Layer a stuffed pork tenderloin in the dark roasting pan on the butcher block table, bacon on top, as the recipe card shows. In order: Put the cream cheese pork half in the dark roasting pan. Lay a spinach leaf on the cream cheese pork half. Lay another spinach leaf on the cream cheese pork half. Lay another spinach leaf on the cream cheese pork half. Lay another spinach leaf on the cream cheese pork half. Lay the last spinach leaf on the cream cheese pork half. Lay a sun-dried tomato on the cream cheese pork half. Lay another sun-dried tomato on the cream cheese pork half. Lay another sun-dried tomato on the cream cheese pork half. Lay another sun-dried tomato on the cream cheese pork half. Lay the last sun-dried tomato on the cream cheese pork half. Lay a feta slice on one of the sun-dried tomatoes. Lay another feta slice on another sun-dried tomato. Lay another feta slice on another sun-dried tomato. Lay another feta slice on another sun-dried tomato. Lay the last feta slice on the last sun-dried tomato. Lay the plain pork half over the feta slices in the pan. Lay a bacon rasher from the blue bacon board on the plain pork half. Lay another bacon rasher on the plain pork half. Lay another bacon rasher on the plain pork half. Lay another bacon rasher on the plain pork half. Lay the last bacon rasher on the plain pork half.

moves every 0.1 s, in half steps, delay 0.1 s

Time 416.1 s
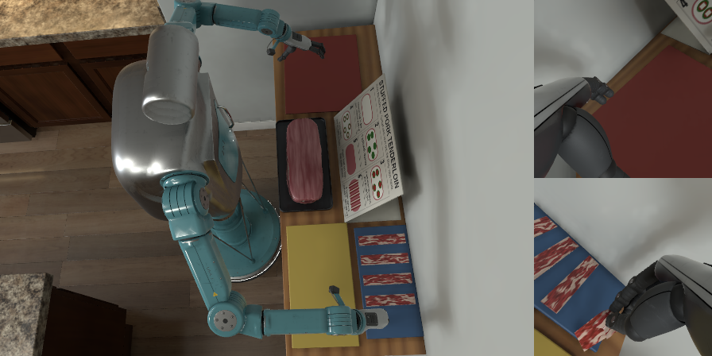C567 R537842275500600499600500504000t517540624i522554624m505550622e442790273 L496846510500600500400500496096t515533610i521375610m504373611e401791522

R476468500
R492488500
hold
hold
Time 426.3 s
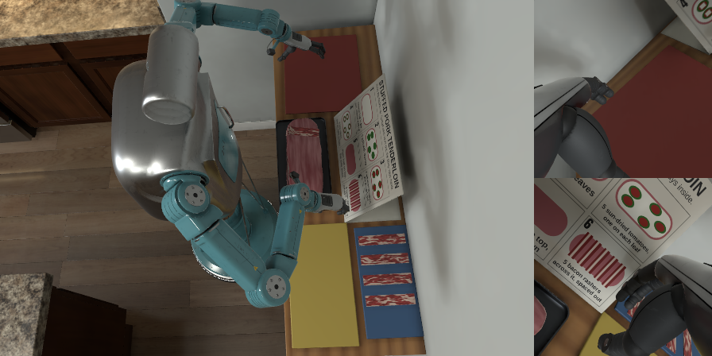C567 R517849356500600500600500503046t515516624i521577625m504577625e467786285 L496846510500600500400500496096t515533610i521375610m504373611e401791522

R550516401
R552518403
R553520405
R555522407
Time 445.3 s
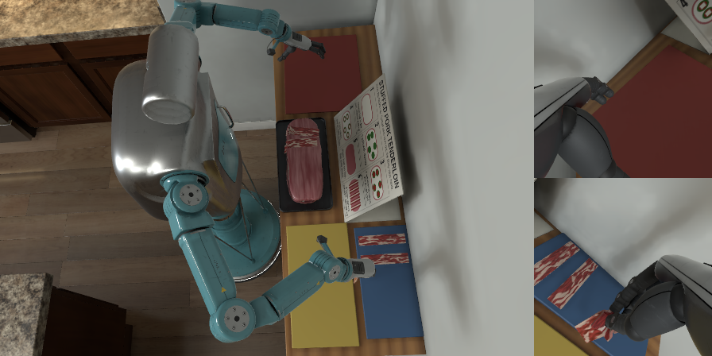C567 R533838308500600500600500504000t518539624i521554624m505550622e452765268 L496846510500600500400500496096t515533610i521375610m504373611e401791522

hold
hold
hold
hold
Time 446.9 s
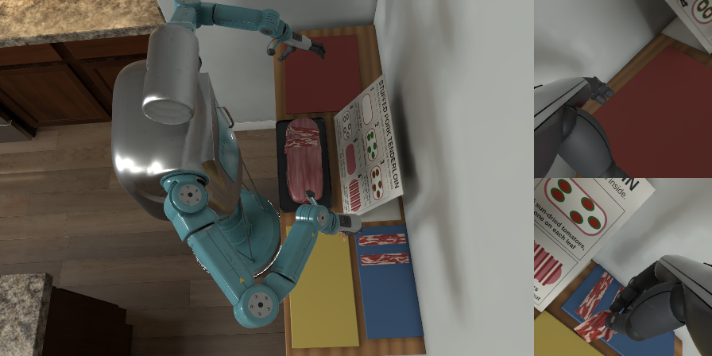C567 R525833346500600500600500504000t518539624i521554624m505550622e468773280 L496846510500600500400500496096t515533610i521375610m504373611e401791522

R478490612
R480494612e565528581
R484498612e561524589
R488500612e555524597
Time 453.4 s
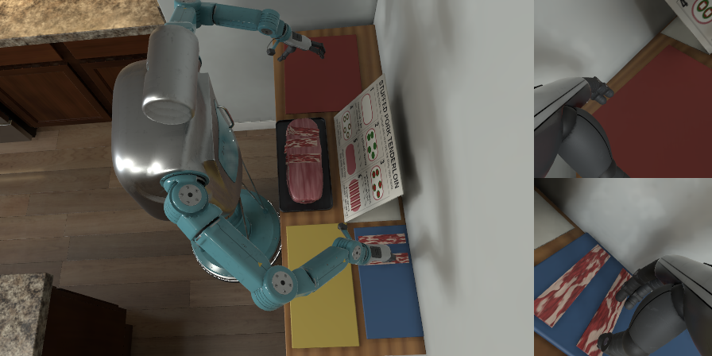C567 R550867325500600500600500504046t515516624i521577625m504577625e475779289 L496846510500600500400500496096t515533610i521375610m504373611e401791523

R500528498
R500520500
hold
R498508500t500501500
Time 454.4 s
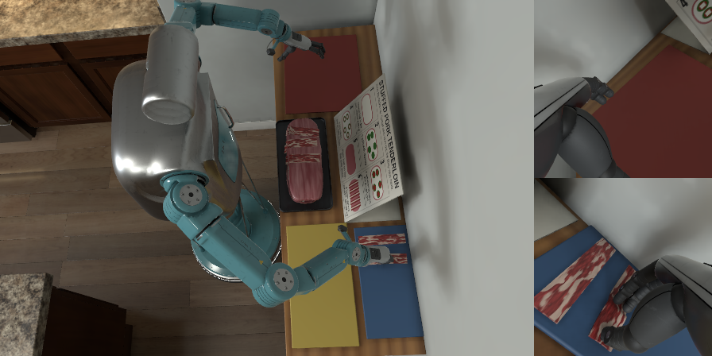C567 R550871325501600500600499504027t516528625i522569626m504569626e475782291 L496846510500600500400500496096t515533610i521375610m504373611e401791523

Rt503516498i499489498m500490499
Rt502513498i499489498m500490498
Ri499490498m500490498
Ri499490497m500491497
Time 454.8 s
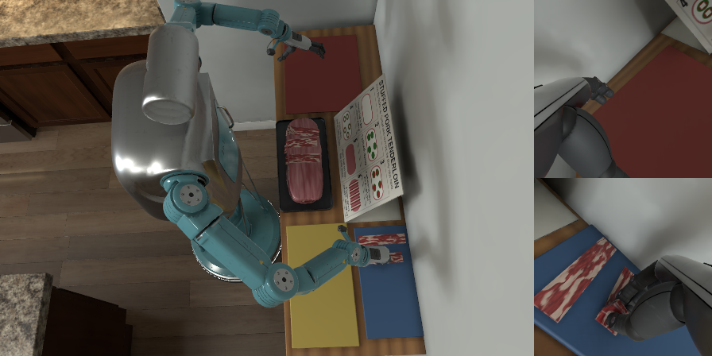C567 R550872325500600500600500504000t518542623i521557624m504557624e475782291 L496846510500600500400500496096t515533610i521375610m504373611e401791523

Ri499490497
hold
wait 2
R496494498
R496480498
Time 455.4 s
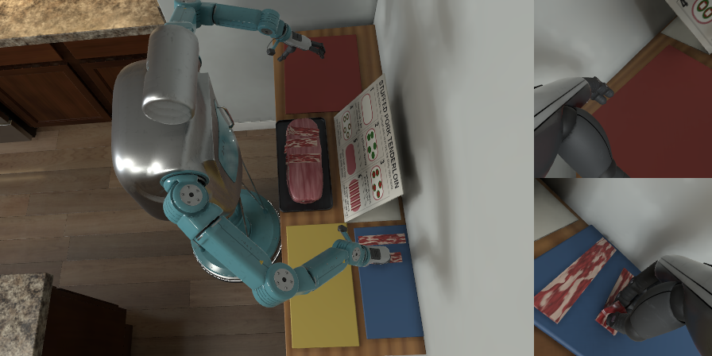C567 R550872325501600500600499504000t518541623i521555625m504552622e475782291 L496846510500600500400500496096t515533610i521375610m504373611e401791523

R496456500
R490440500
R474424498 L500500500
R456418497t501505499e467450451
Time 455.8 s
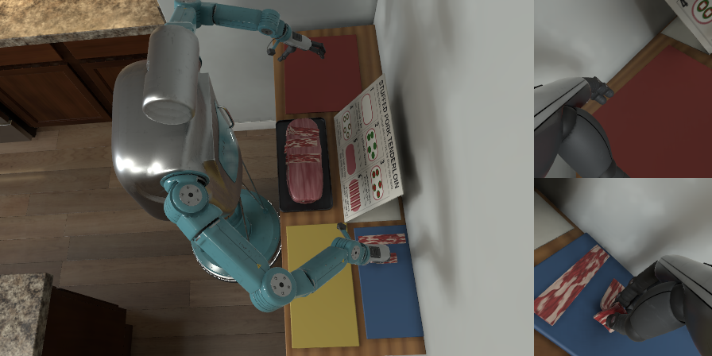C567 R548862325500600500600499504000t517540624i521554624m504551622e472776284 L496846510500600500400500496096t515533610i521375610m504373611e401791523

R444416497
R442420497
R446430499
R456444499
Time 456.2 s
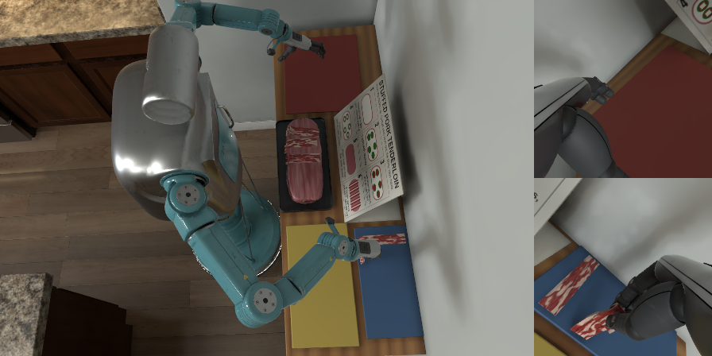C567 R537844324501600500600499504000t517540624i521554624m504551622e463767275 L496846510500600500400500496096t515533610i521375610m504373611e401791522

R474468500
hold
hold
R502500500
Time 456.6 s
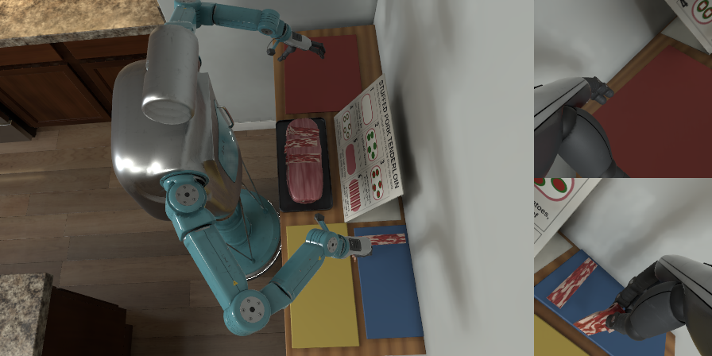C567 R532838324500600500600500504000t517540624i521554624m504551622e460765273 L496846510500600500400500496096t515533610i521375610m504373611e401791522

hold
hold
hold
hold
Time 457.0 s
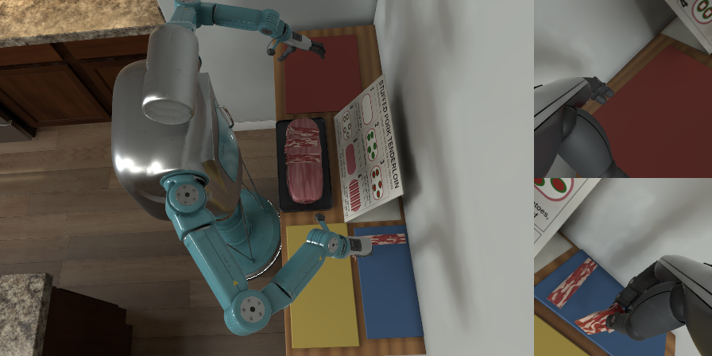C567 R532838324500600500600500504000t517540624i521554624m504551622e461765273 L496846510500600500400500496096t515533610i521375610m504373611e401791522

hold
hold
hold
hold
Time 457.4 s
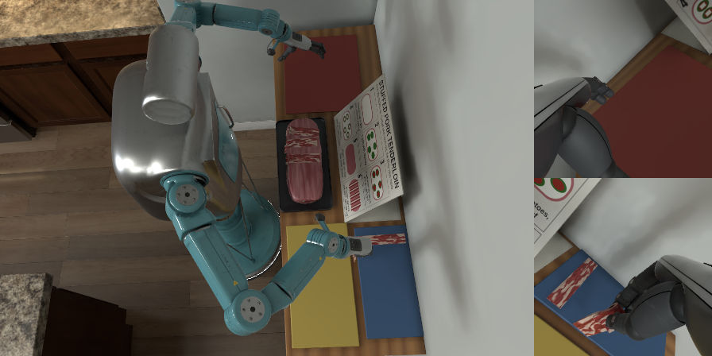C567 R533838324500600500600500504000t517540624i521554624m504551622e461765273 L496846510500600500400500496096t515533610i521375610m504373611e401791522

hold
hold
R492494524
R483488550
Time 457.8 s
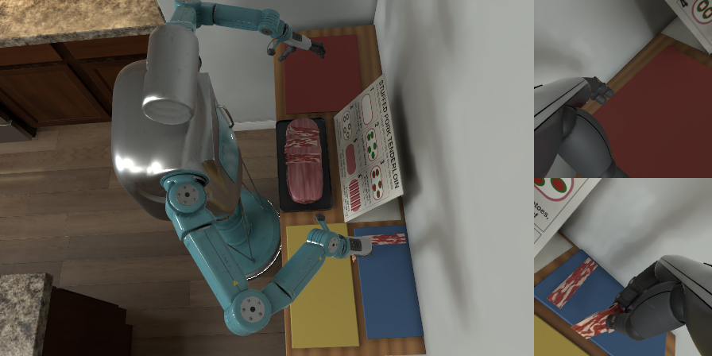C567 R532838325500600500600500504000t517540624i521554624m504551622e461765273 L496846510500600500400500496096t515533610i521375610m504373611e401791522

R475482568
R473480578e536502525
R473480590500502500500
R472480600
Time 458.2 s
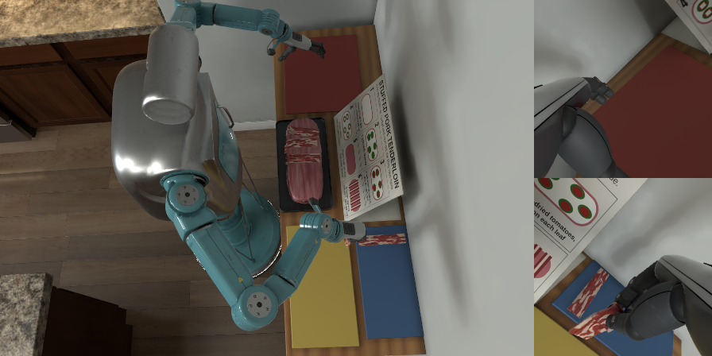C567 R527834340500600500600500504000t517540624i521554624m504551622e468767278 L496846510500600500400500496096t515533610i521375610m504373611e401791522

R474484604
R476488604
R480494604e563518579
R482498606e561516587
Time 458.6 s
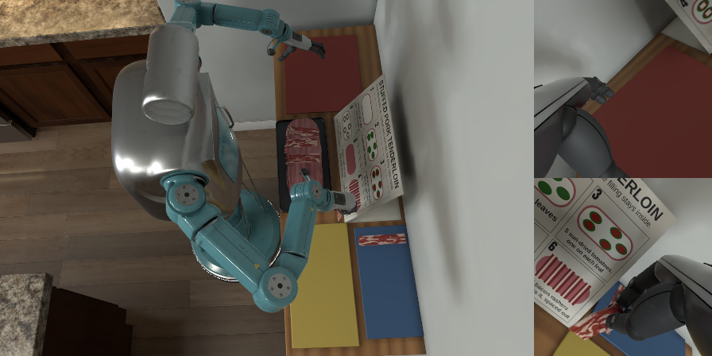C567 R522831362500600500600500503000t517540624i521554624m504551622e481771292 L496846510500600501400500496096t515533610i521375610m504373611e401791522

R484500606e553520595
R484502606e545522597
R487504598e535520595
R489506588e525518586
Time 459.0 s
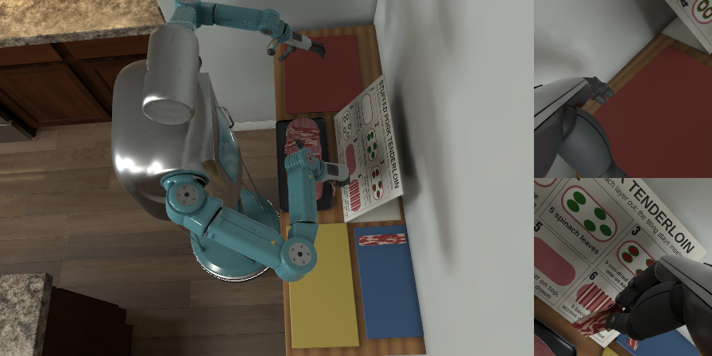C567 R519832384500600500600500503000t517540624i521554624m504551622e491775312 L496846510500600501400500496096t515533610i521375610m504373611e401791522

R491504574e517512572
R493502560e511508560
R495502544e507504546
R494504532
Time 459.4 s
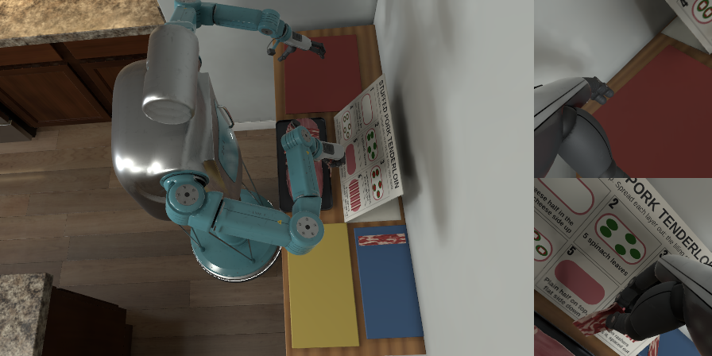C567 R517832399500600500600500503000t517540624i521554624m504551622e494777326 L496846510500600500400500496096t515533610i521375610m504373611e401791522

R490514516
R484526504
R472538498
R458544497
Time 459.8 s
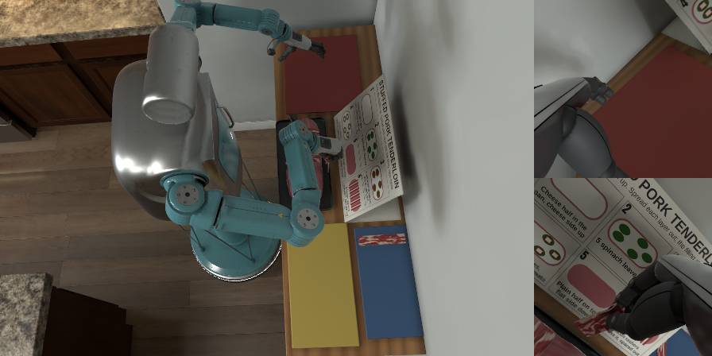C567 R514836402500600500600500503000t517540624i521554624m504551622e493781328 L496846510500600500400500496096t515533610i521375610m504373611e401791522

R450550499
R448550499
R446550499e486530510
R446546499
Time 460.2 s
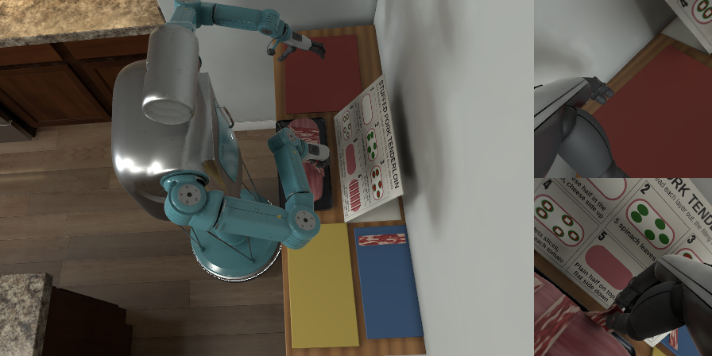C567 R504847402500600500600500503000t517540624i521554624m504551622e490788329 L496846510500600500400500496096t515533610i521375610m504373611e401791522

R444540499
R444534499
R452526497
R464518497
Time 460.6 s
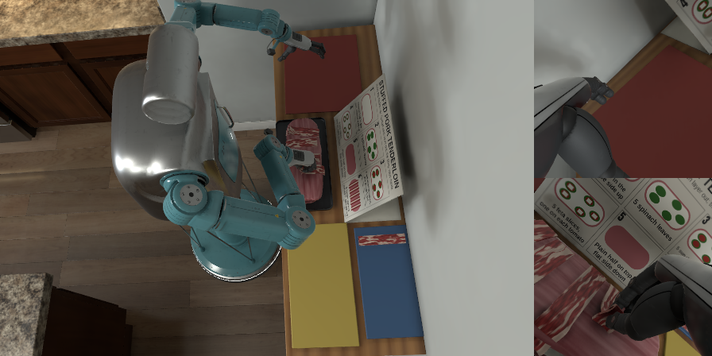C567 R492855402500600501600500503000t517540624i521554624m504551622e486795331 L496846510500600500400500496096t515533610i521375610m504373611e401791522

R480510500
hold
hold
hold
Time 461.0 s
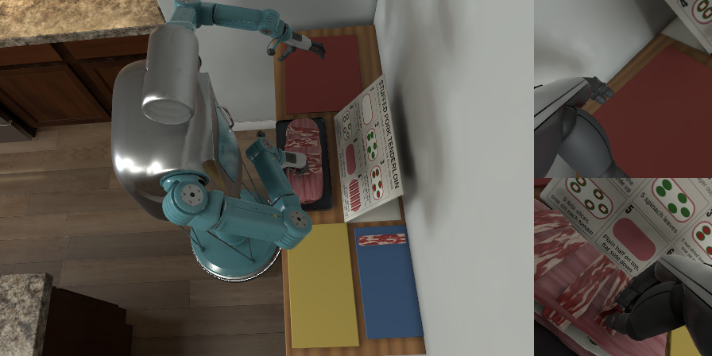C567 R488857401500600500600500503000t517540624i521554624m504551622e485796332 L496846510500600500400500496096t515533610i521375610m504373611e401791522

Rt498491500i500509501m500512504
Rt497484500i500516501m501519504
R500498498t497476499i500524501m500521503
R502496498t499482499m500514500
R512484500t500491500i500508500m500509499e512484500
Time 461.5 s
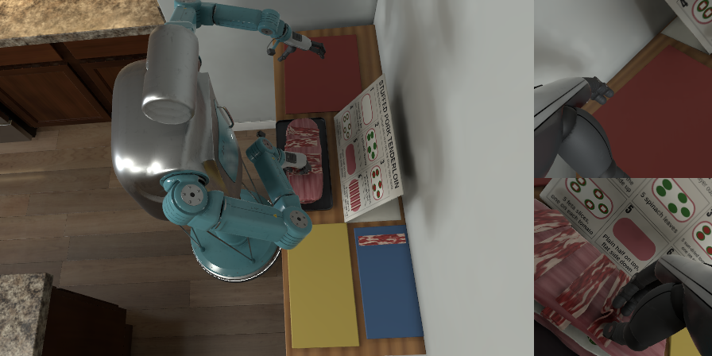C567 R488856401500600500600500503028t515525624i521569625m504568626e485796331 L496846510500600500400500496096t515533610i521375610m504373611e401791522

R526470496
R540462481t501500501m500502500
R547466459
R549480433
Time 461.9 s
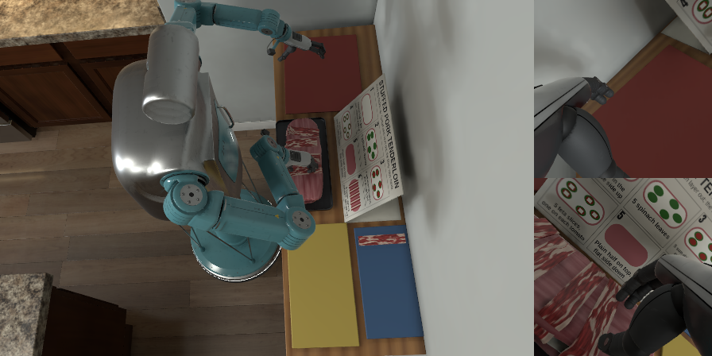C567 R495850399500600500600500503046t515516624i521577625m504577625e488790326 L496846510500600500400500496096t515533610i521375610m504373611e401791522

R547492413e493462408
R545500403e486460402
R545500403
R545500405
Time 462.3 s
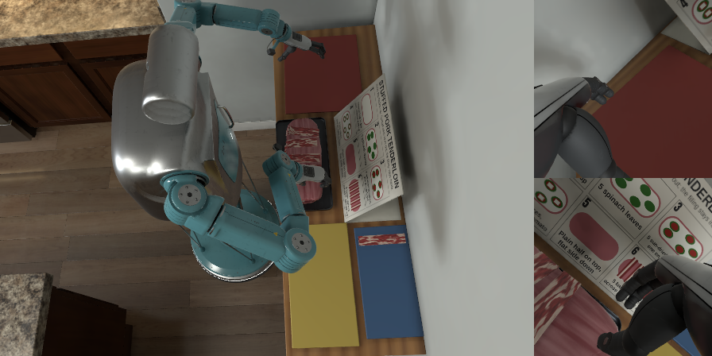C567 R503849383500600500600500503046t515516625i521577625m504577625e487784310 L496846510500600500400500496096t515533610i521375610m504373611e401791522

R545500405
R551506407e463464427
R561510413e467466441
R571518423500498500500e477476464
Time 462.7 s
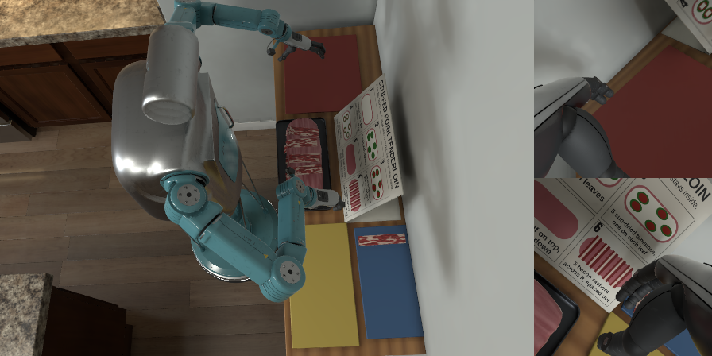C567 R515849360500600500600500503046t515516625i521577625m504577625e478775290 L496846510500600500400500496096t515533610i521375610m504373611e401791522

R579526435
R587534449
R591538461
R584538473
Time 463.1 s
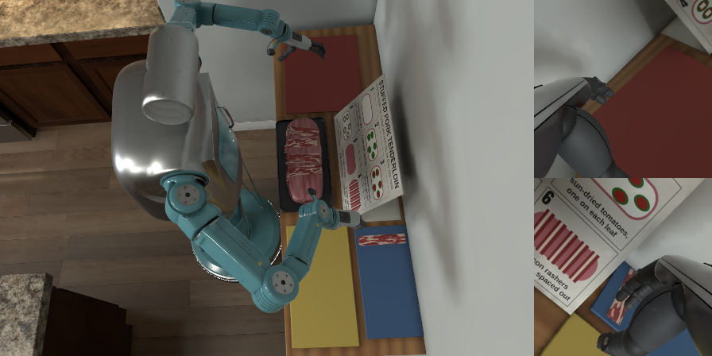C567 R532855347500600500600500504046t515516625i521577625m504577625e477774289 L496846510500600500400500496096t515533610i521375610m504373611e401791522

R574534479
R560528483e522506530
R546520487
R526510494
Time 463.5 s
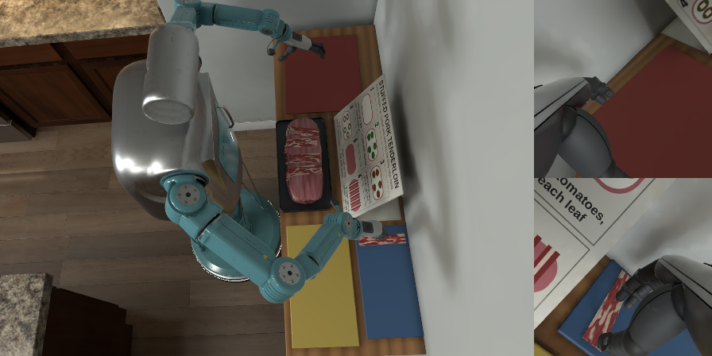C567 R546862343500600500600500504046t515516625i521577625m504577625e481776294 L496846510500600500400500496096t515533610i521375610m504373611e401791522

hold
hold
hold
R500516498
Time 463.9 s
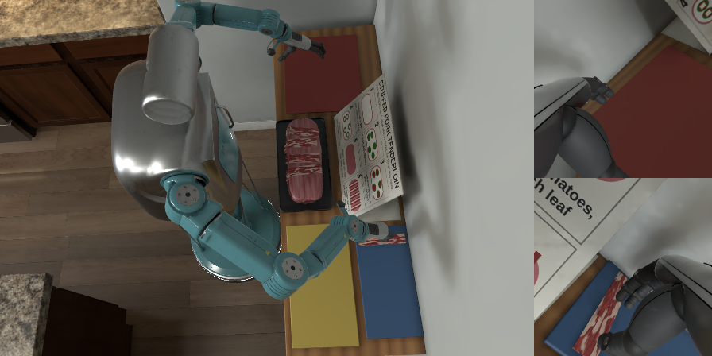C567 R549863342500600500600500504046t515516625i521577625m504577625e482776296 L496846510500600500400500496096t515533610i521375610m504373611e401791522

R500532498
R500538500
R500534500
R502526500
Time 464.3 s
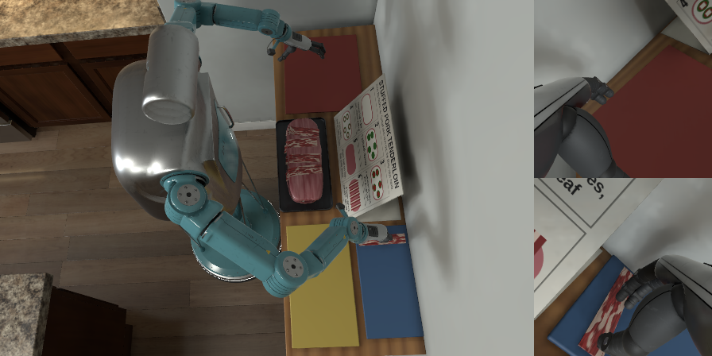C567 R549869342500600500600500504046t515516625i521577625m504577625e482781298 L496846510500600500400500496096t515533610i521375610m504373611e401791522

R500518500
R500510500
hold
hold
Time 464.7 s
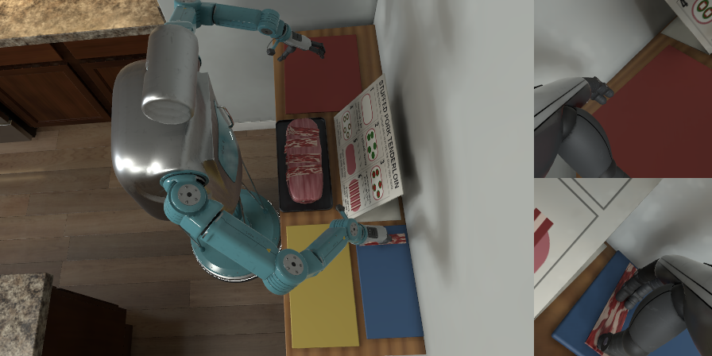C567 R550871342500600501600500504046t515516625i521577625m504577625e482782299 L496846510500600500400500496096t515533610i521375610m504373611e401791522

Rt501509500i500493500m500493500
Rt501514501i502493501m499493502
Rt501516500i502492501m499492501
Rt501519498i501491500m500491500
Rt502523495i499490499m501490499
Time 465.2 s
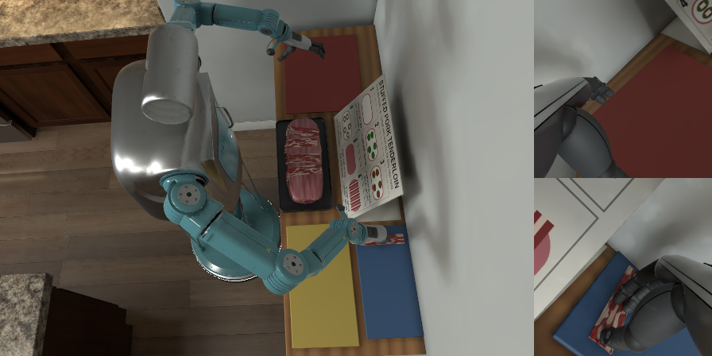C567 R550871342500600501600500504026t515528625i523569626m503569626e482782299 L496846510500600500400500496096t515533610i521375610m504373611e401791522

R498510498t502522494i499489498m501490498
Rt502512498i499489498m500490498
Rt501502500i499489497m500490497
Rt501499501i499489497
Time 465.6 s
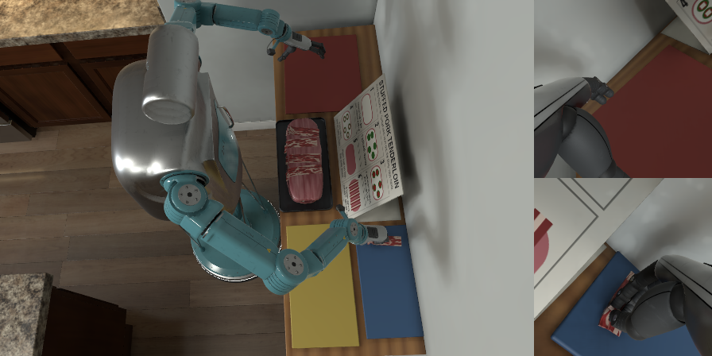C567 R550871342501600501600499504000t517546622i522560625m504557624e482782299 L496846510500600500400500496096t515533610i521375610m504373611e401791522

Ri499488496m501495498
hold
hold
R496494498
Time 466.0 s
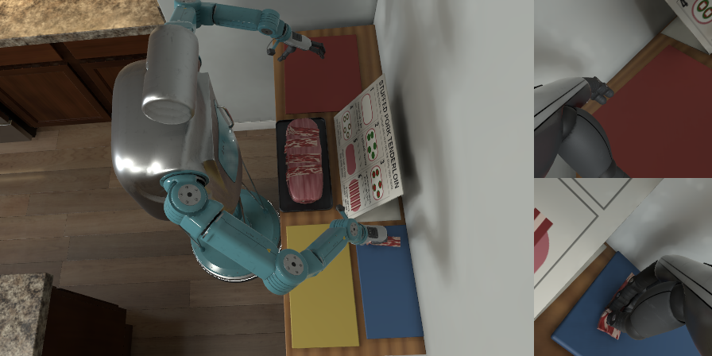C567 R550872342501600501600499504000t518542623i522556625m505552623e482782299 L496846510500600500400500496096t515533610i521375610m504373611e401791522

R496480498
R494456498
R488438500e496460472
R472424500e491452462
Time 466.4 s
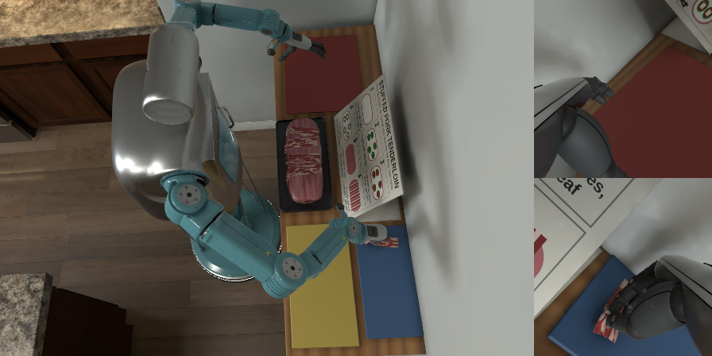C567 R549865342501600500600499504000t517541624i522554624m505551622e481779296 L496846510500600500400500496096t515533610i521375610m504373611e401791522

R456416499
R446416497
R442418497
R446428499
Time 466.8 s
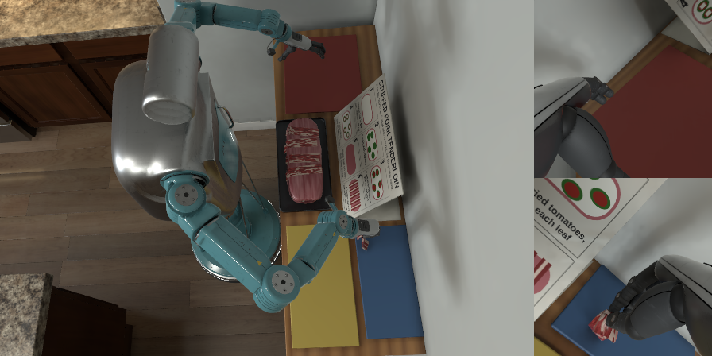C567 R539848341501600500600499504000t517541624i522554624m505551622e477770287 L496846510500600500400500496096t515533610i521375610m504373611e401791523

R458442499
R476468500
hold
hold
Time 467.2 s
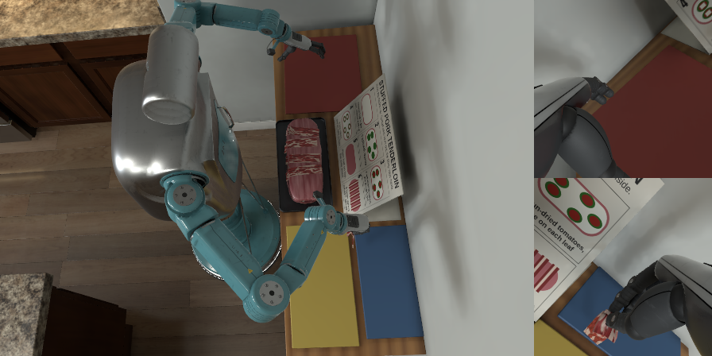C567 R532838341500600500600500504000t517541624i522554624m505551622e471765280 L496846510500600500400500496096t515533610i521375610m504373611e401791523

hold
hold
hold
hold
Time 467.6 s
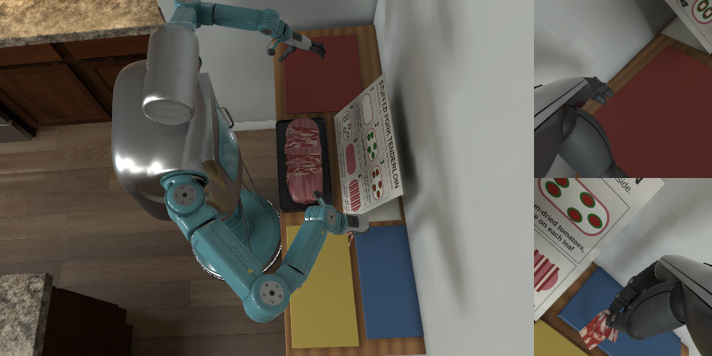C567 R532838341500600500600500504000t517541624i522554624m505551622e472765280 L496846510500600500400500496096t515533610i521375610m504373611e401791522

hold
hold
hold
hold
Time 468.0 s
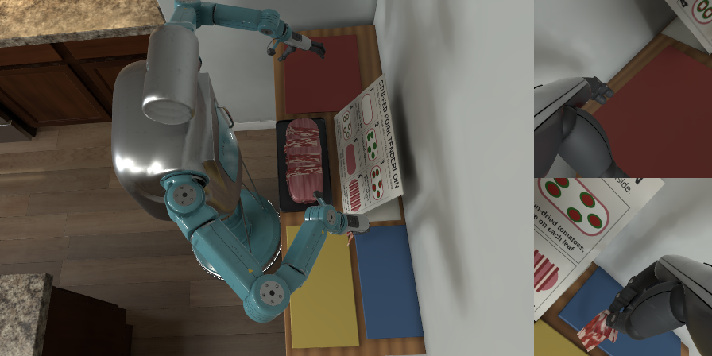C567 R532838341500600500600500504000t517541624i522554624m505551622e472765280 L496846510500600500400500496096t515533610i521375610m504373611e401791522

hold
hold
hold
hold
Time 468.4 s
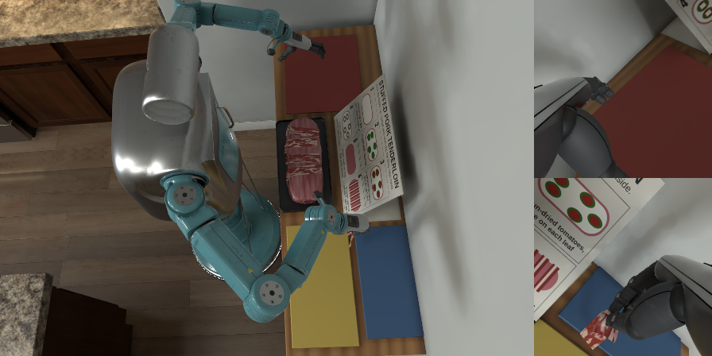C567 R532838341500600500600500504000t517541624i522554624m505551622e472765281 L496846510500600500400500496096t515533610i521375610m504373611e401791522

hold
hold
R498498502
R486488520e510492508
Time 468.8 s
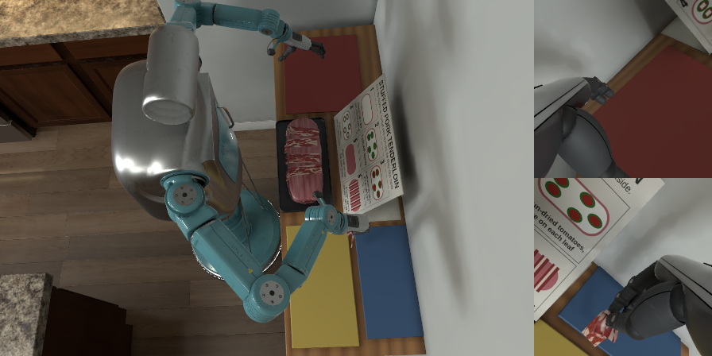C567 R532838341500600500600500504000t517541624i522554624m505551622e472765281 L496846510500600500400500496096t515533610i521375610m504373611e401791522

R473478544500502500500
R463474567
R461474583
R463480595
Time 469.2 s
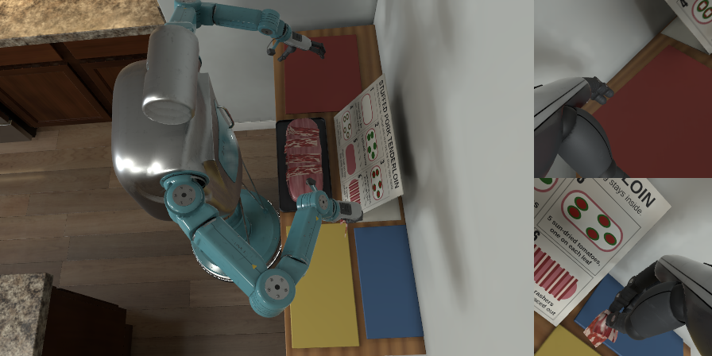C567 R525833354500600500600500503000t517541624i522554624m505551622e477765286 L496846510500600500400500496096t515533610i521375610m504373611e401791523

R466488603e559510577
R472498604e557514587
R481502598e549516589
R485504584e537516581
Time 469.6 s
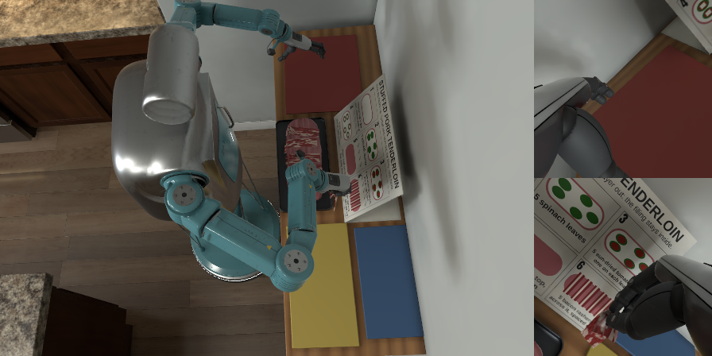C567 R519832376500600500600500503000t517541624i522554624m505551622e489768303 L496846510500600501400500496096t515533610i521375610m504373611e401791522

R487504568500500500500e527512566
R489502550
R491504536
R490514520
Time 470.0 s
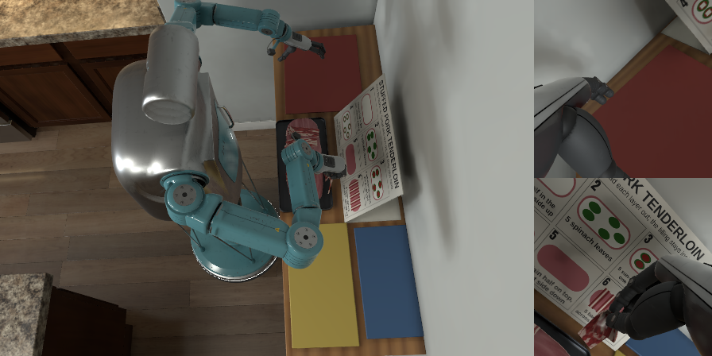C567 R517832388500600500600500503000t517541624i522554624m505551622e493770314 L496846510500600500400500496096t515533610i521375610m504373611e401791522

R484526506
R472538500
R460546497
R452550497
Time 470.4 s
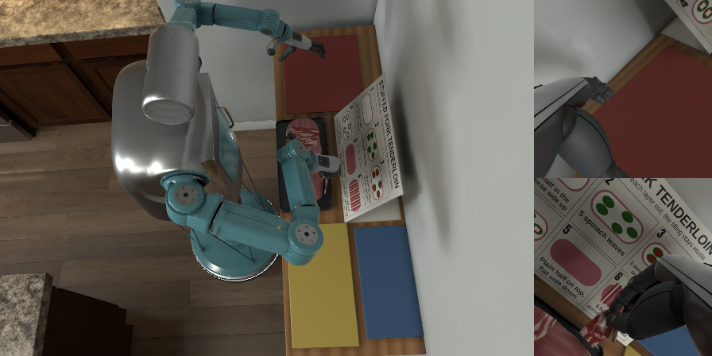C567 R511840388500600500600500503000t517541624i522554624m505551622e492775316 L496846510500600500400500496096t515533610i521375610m504373611e401791522

R448552499e492532510
R446550499
R444546499
R442540499
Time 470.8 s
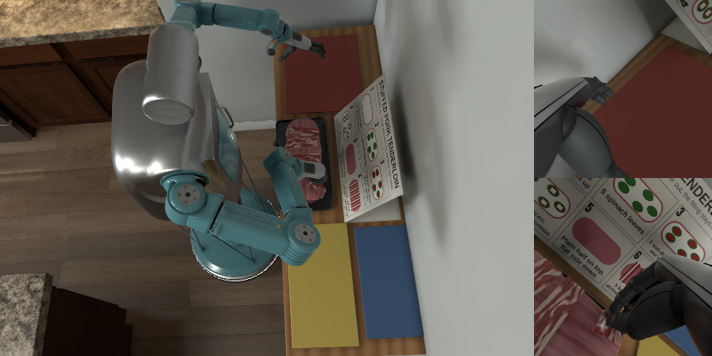C567 R500850388500600500600500503000t517541624i522554624m505551622e490783318 L496846510500600500400500496096t515533610i521375610m504373611e401791522

R444534497
R454526497e492524512
R464518499
R482508500
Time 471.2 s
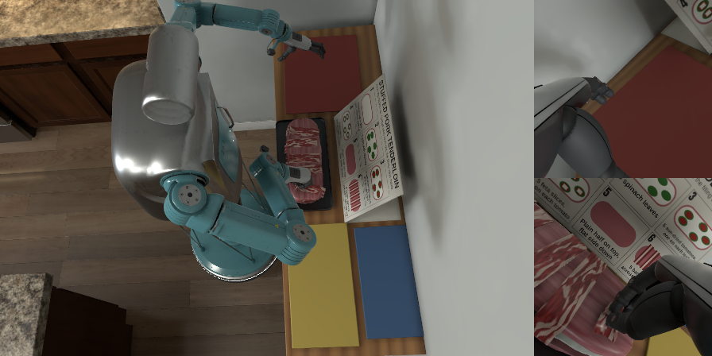C567 R490856388500600500600500503000t517541624i522554624m505551622e488788319 L496846510500600500400500496096t515533610i521375610m504373611e401791522

hold
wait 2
R500500500
hold
Rt497490500i499508501m499510503
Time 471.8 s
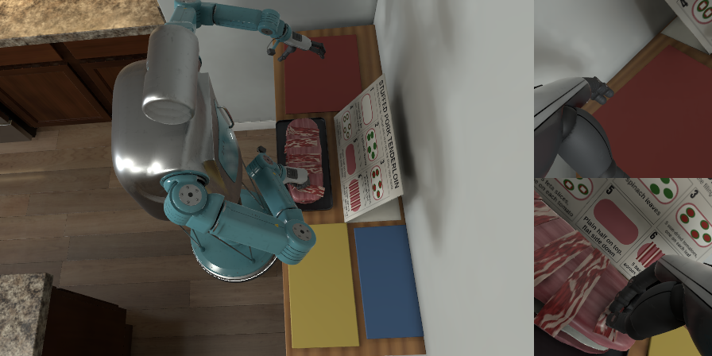C567 R489856388500600500600500503000t517541624i522554624m505551622e488789320 L496846510500600500400500496096t515533610i521375610m504373611e401791522

Rt497482500i499516501m499515503
Rt497476499i499523501m499515502
Rt499483500m500517501
Rt500492500i500508500
